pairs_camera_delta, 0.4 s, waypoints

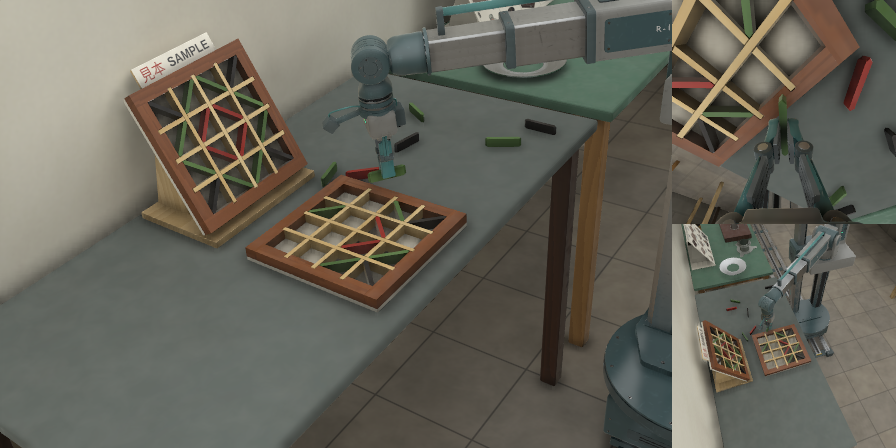R 98 -108 1641, 17 81 57, -18 -54 82, 7. Camera 910, -9 -83 -56

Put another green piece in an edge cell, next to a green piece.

position x=-30 y=+40 z=-22 rotation rx=+0.3 ry=+2.5 rz=+1.0 grip=-7
